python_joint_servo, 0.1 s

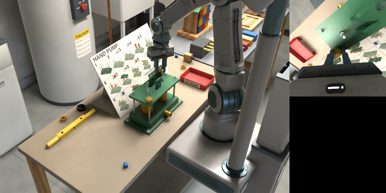R joints 35 10 25 126 -6 46 -159, 422 -79 164, 0 0 -100, 45 89 0, 25. Torso joints 505. Base. Camera -292 920 965, 50 -61 -61, -78 -63 0
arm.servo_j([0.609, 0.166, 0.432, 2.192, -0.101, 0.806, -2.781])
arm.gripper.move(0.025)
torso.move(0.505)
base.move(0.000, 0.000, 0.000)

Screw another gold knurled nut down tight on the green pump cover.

arm.servo_j([0.581, 0.171, 0.405, 2.193, -0.097, 0.799, -2.592])
arm.gripper.move(0.021)
